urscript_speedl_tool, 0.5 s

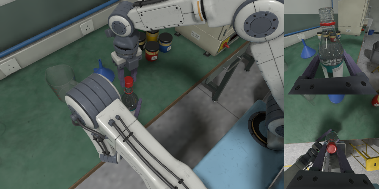R -37 570 442, 0 100 0, 84 0 55, 34. L -33 716 458, 21 22 95, 98 0 -22, 66. Camera 845, 1 83 56, 100 -2 0

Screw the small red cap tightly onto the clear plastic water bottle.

speedl(in_tool([0.000, 0.000, 0.023, 0.00, 0.00, 0.00]), a=5) # right
rq_move(255) # right
speedl(in_tool([0.000, 0.000, 0.000, 0.00, 0.00, 0.00]), a=5) # left
rq_move(73) # left
